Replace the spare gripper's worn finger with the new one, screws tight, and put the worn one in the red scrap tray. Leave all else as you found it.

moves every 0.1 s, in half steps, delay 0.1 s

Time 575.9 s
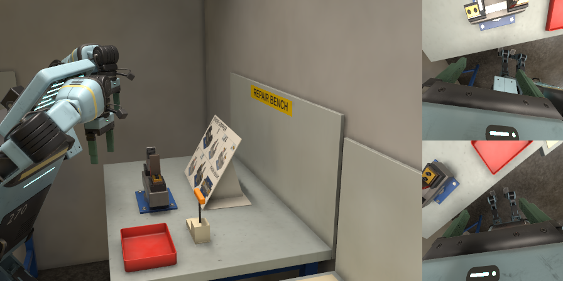C515 R412600568500600499481499402110e394562495 L403581639500600500481500402110e347548686

hold
B501503506
B504509520
B508517538
B512524552
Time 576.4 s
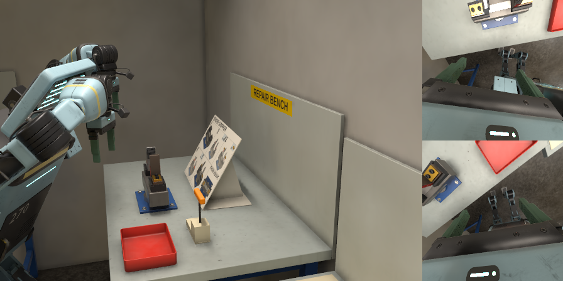C515 R413599573500600500485500401110e397562498 L402581644500600501485501401110e345548688

B513528559
B512528559
B510524551
B508516536
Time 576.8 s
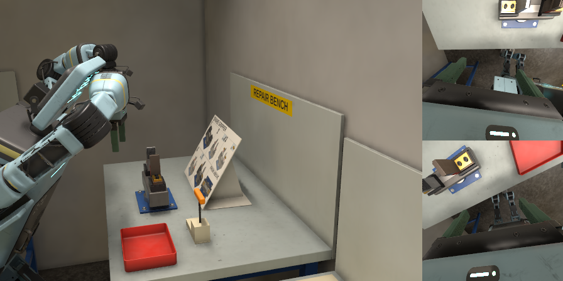C515 R419600600500600499502499400110e415562522 L396582668499600500502500400110e332548701

B504507517
hold
hold
hold
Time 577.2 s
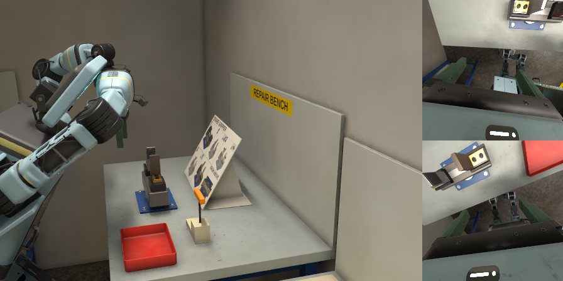C515 R419600607500600499507499400110e421562532 L393581674500600500507500400110e326548706

hold
hold
hold
hold
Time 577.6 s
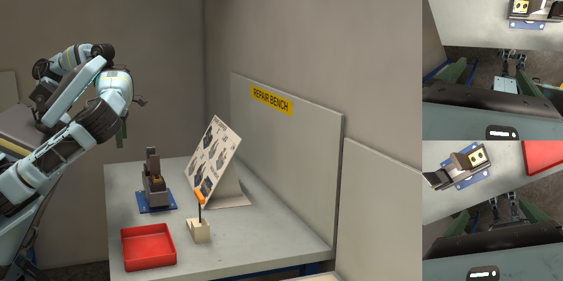C515 R419600607500600499507499400110e421562532 L393581674500600500506500400110e326548705

hold
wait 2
L499500503
L498500505499496498500
L496500511497494497500
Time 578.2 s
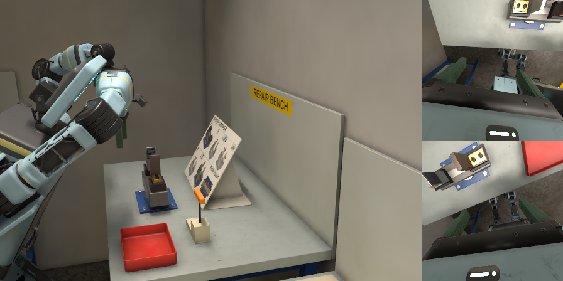C515 R419600607500600499507499400110e421562532 L393581674500600500506500400110e326548706

L495500518497490497500
L493500523495488498500
L492502526494486496500
L492504530491484495500e476524515
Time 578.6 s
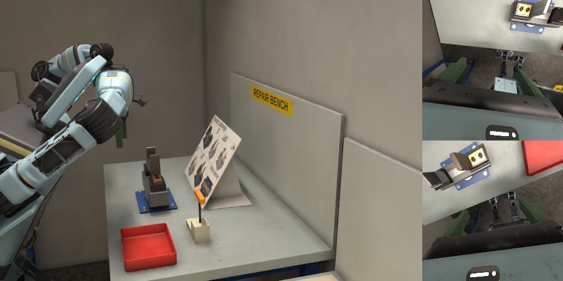C515 R419600607500600499507499400110e421562532 L392581677502600497513497401110e324551708

L489506534491482495500
L488508536489480496500
L488512536489480496500
L489516538487478495500
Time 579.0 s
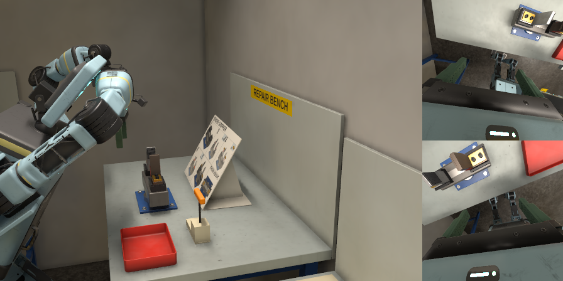C515 R419599607500600499507499400110e421562532 L390582684506599492524491403110e319558712

L489518538485478496500
L490522540484478499500
L492526536484480499500e491556528
L497530532485480500500e496562530
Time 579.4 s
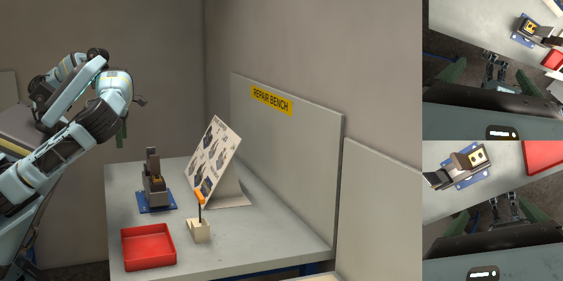C515 R419600607500600499507499400110e421562532 L387586692511598482539479410110e314569718

L501534530483480501500e503562530
L505536526482482504500e506562528
L509536520484484503500e515562528
L513538514485486505500e521560526
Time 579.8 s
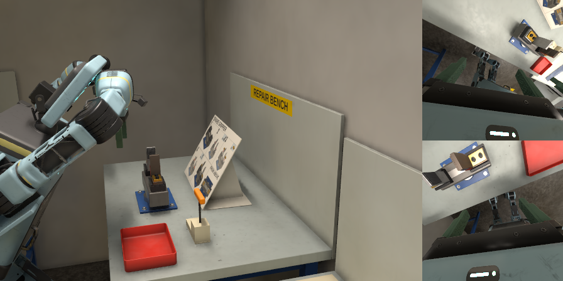C515 R419599607500600499507499400110e421562532 L387594700515594470553467422110e314583724

L519538509485488507500e529558524
L523536503486490508500e537554523
L527534497489490509500e545550521
L532532492493492510500e550544519
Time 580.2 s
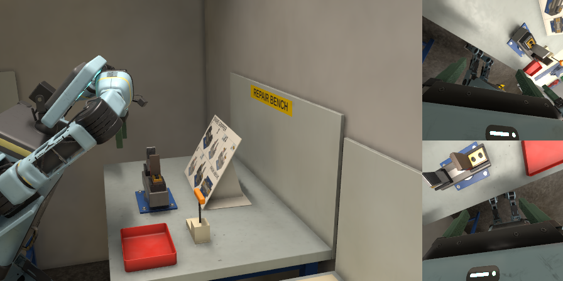C515 R419600607500600499507499400110e421562532 L391602702514591460562461432110e320595730

L534528487495494509500e553536515
L535522484498496510500e554526513
L536518482501496511500e558518511
L536516477502496510500e559512508
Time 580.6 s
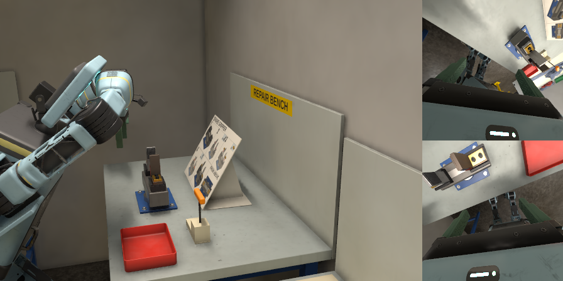C515 R419599607500600499507499400110e421562532 L397607700510590457567462437110e331603733

L537510474507496510500
L535506475509496509500
Re499500498 L531504477510496508500e552490498
L529500478514496507500e548484496
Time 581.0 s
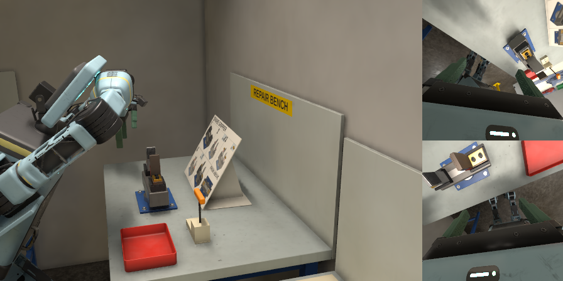C515 R419600607500600499507499400110e421562532 L405610695504592460572470438110e344605734

L529496478519494507500e551474492
L526494479519492507500e545474493
L521492484515492504500e533472491
L519492485517492503500e531468490
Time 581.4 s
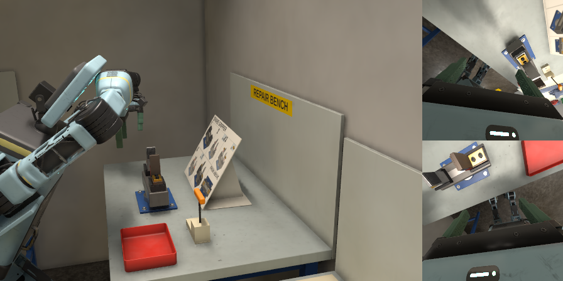C515 R419599607500600499507499400110e421562532 L412610690500596472577482438110e355600733

L517490488519492502500e528466489
L516488491516492501500e524468489
L513488494515492500500e519470489
L509488496515492500500e517474490
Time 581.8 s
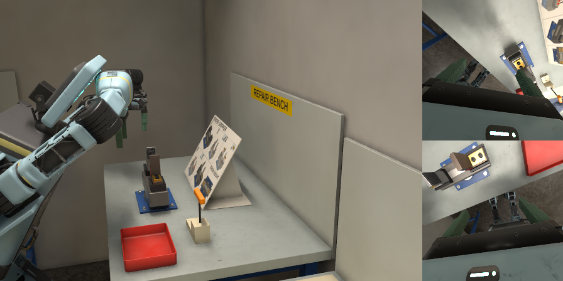C515 R419600607500600499507499400110e421562532 L416608687499599484581492442110e361593731

L507490497513492500500e513472490
L507490497511494499500e509476491
L505492498511494499500e507480492
L504494498508496499500e506484493
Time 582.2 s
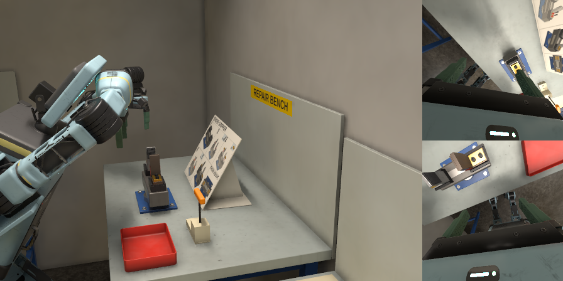C515 R419599607500600499507499400110e421562532 L417605687500600495584497446110e363588729

L504494500506496499500
hold
hold
hold
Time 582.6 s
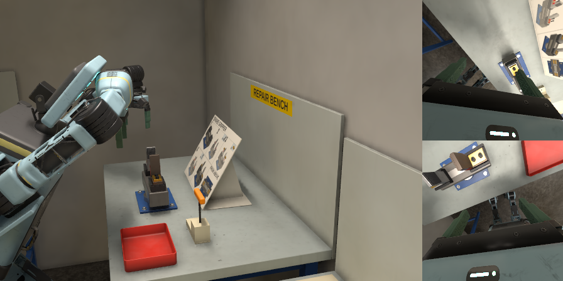C515 R419599607500600499507499400110e421562532 L418604686500600500585500448110e365585728

R523508483500530500500
R550514464500564500500
R569520449500586500500e499496450 L501500497502500499500
R577522443500600500500e497496446
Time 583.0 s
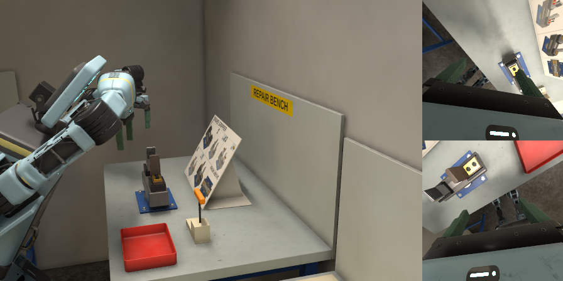C515 R424601604500600499484499401110e421562528 L418604687500600499585500448110e364585728

R582524439500606500500e496498447
R583526440500606500500e496502453
R585524440502608499500e497502460
R582524439500606500500e498504466
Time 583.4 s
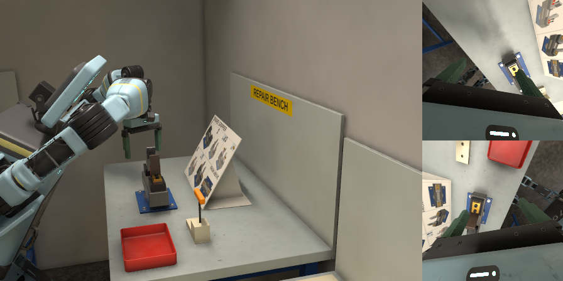C515 R441606591500600499419499441110e421562517 L418604686500600500585500448110e365585728

R582524439500606500500e497504475
R583524440500608500500e500506480
R583522440499608498500e502506486
R580524439500606500500e506508493
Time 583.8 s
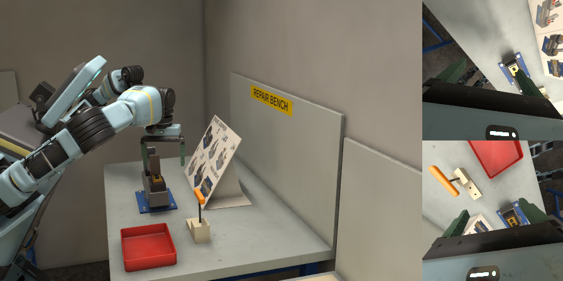C515 R457611579499600500400499508110e420563511 L418604686500600500585500448110e365585728

R582526439500606500500e508512499
R579524442500600500500e511514504
R570524451500588500500
R556528459500572500500
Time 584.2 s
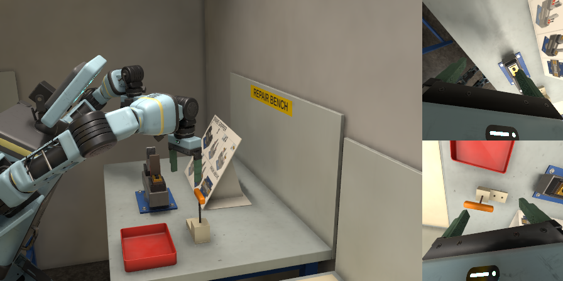C515 R477616565499600500443499582110e422565511 L418604686500600500585500448110e365585728

R531534477497542499500
R512536492497516499500
R502524499
hold
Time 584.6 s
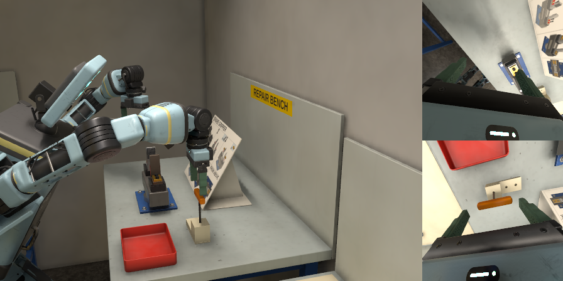C515 R485624559500600500476500597110e424569511 L418604686500600500585500448110e364585728

hold
hold
hold
R501518506502500499500
R500538509
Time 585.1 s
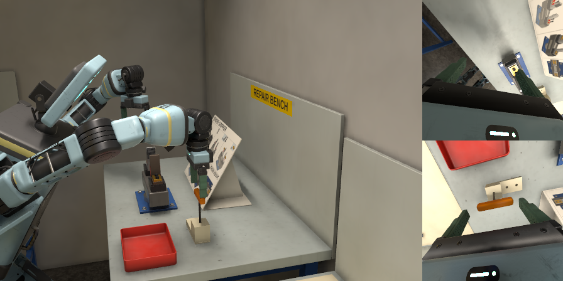C515 R485624559500600500476500597110e425570511 L418604686500600500585500448110e364585728

R501546506 L500500500
R501542502
R500534500
R500524500
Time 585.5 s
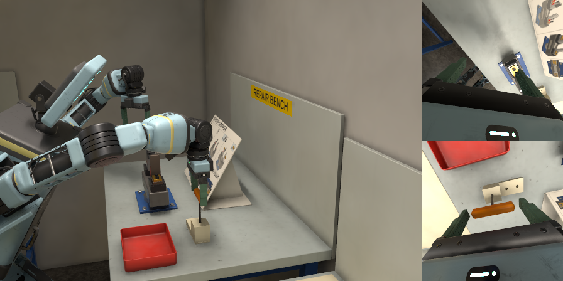C515 R485633560500600500476500597110e426573510 L418604686500600500585500448110e364585728

R500512500
hold
hold
hold
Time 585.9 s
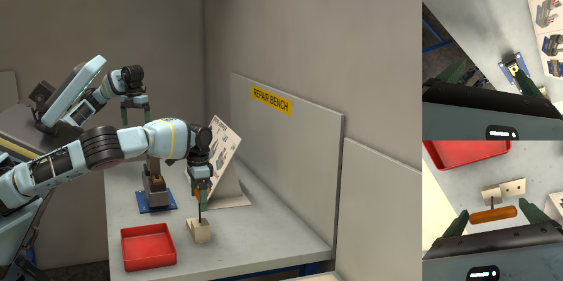C515 R485636560500600500476500597110e427574510 L418604686500600500585500448110e364585728

R500500500500500500460
R500500500500500500460
R500500500500500500460
R500500500500500500460
R500500500500500500490
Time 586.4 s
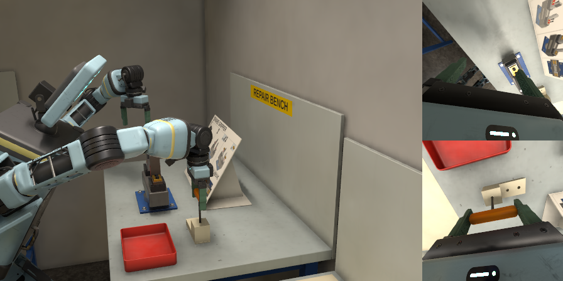C515 R485636560500600500476500597090e427574510 L418604686500600500585500448110e364585728

R500500500500500500490
R500500500500500500490
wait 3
R500492500
R500476500
R500456500
R500440500e489472514
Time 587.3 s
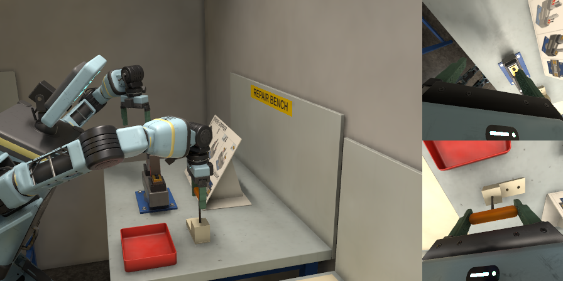C515 R485634560500600500476500597089e426573510 L418604686500600500585500448110e364585728

R499430503e488472517
R497426503e488474517
R494430507
R491436515
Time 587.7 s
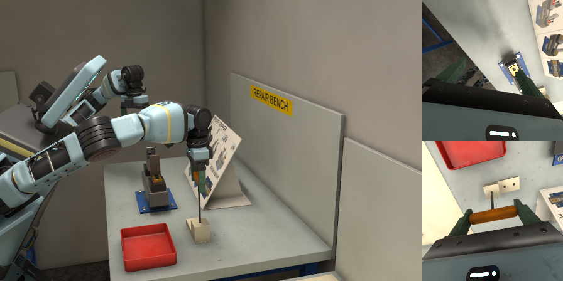C515 R485620560500600500476500597089e424568513 L418604686500600500585500448110e365585728

R491456515
R496480506
L500500500
R502500499
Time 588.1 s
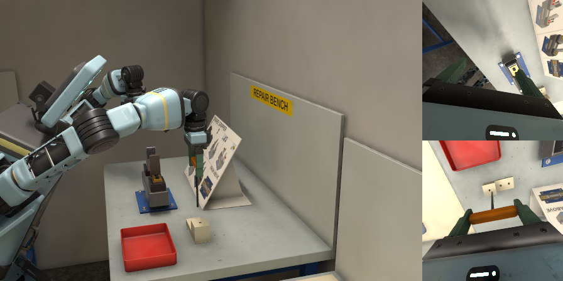C515 R484610563500600500476500597089e422565516 L418604686500600500585500448110e365585728

hold
hold
R483492525500514500500
R464484551500530500500
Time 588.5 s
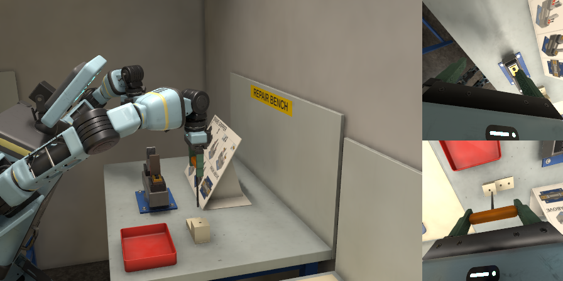C515 R484610563500600500476500597089e422565516 L418604686500600500585500448110e364585728

R450476573498540501500e488482527
R441474584501548502500
R440474586501550502500
R440472586500550500500e488482545
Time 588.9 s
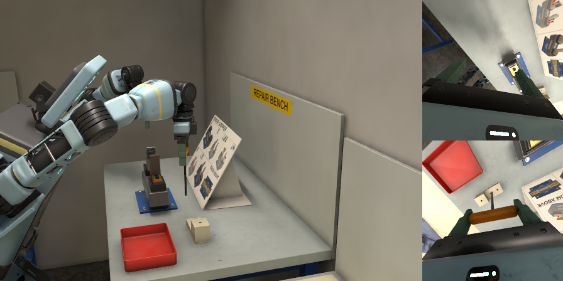C515 R472605579500600500509500600089e420561522 L418604686500600500585500448110e364585728

R440474586498550501500e489490549
R440474586501550502500
R442474586501550502500e483488558
R442476581501548502500e483492558
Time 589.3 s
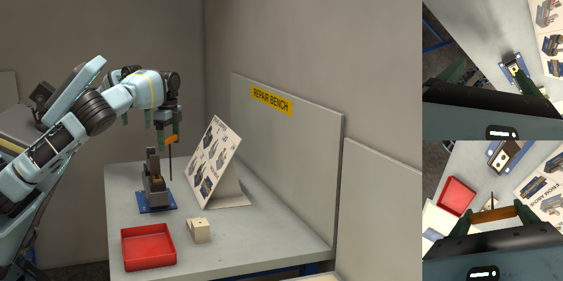C515 R459600598500600500545500589089e417557533 L418604686500600500585500448110e365585728

R448478574500542500500
R457482561500536500500
R471500542501524502500e497506528
R484516523501514502500e510514508
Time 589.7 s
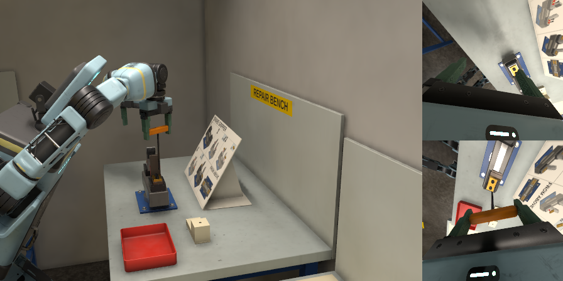C515 R449596613500600500569500572089e412555545 L418604687500600500585500448110e365585728

R497516508500506500500
R501506502
hold
hold
